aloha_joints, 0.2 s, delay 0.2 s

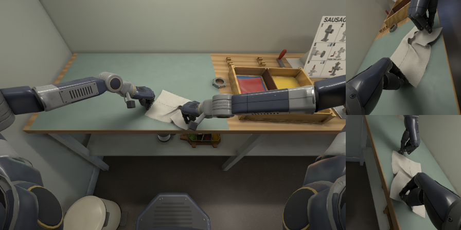R joints 37 94 -121 105 52 -29 51, 460 -66 874, 0 0 -100, 74 68 0, 0, tips 10 44 123, 17 49 125, 6 45 63, -10 43 56, -22 42 51. L joints 41 85 -110 81 105 -35 -29, 543 118 872, 0 0 -100, -53 85 0, 0, tips 8 -51 120, 19 -37 120, 6 -44 67, -10 -41 60, -22 -40 54. Torso joints 584. Base. Head 0 55. Camera 106 0 1434, 57 0 -82, 0 -100 0
[0.720, 1.476, -1.912, 1.409, 1.839, -0.616, -0.499, 0.00, 0.008, -0.051, 0.120, 0.019, -0.037, 0.120, 0.006, -0.044, 0.067, -0.010, -0.041, 0.060, -0.022, -0.040, 0.054, 0.645, 1.634, -2.110, 1.839, 0.904, -0.508, 0.893, 0.00, 0.010, 0.044, 0.123, 0.017, 0.049, 0.125, 0.006, 0.045, 0.063, -0.010, 0.043, 0.056, -0.022, 0.042, 0.051, 0.584, 0.000, 0.000, 0.000, 0.000, 0.958]

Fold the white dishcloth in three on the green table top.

[0.733, 1.470, -1.896, 1.395, 1.852, -0.638, -0.531, 0.00, 0.018, -0.072, 0.109, 0.023, -0.019, 0.108, 0.006, -0.045, 0.064, -0.010, -0.043, 0.056, -0.022, -0.042, 0.051, 0.599, 1.758, -2.237, 1.803, 1.111, -0.290, 0.678, 0.00, 0.019, 0.073, 0.107, 0.024, 0.018, 0.106, 0.006, 0.045, 0.063, -0.010, 0.044, 0.055, -0.021, 0.042, 0.051, 0.583, 0.000, 0.000, 0.000, 0.000, 0.958]
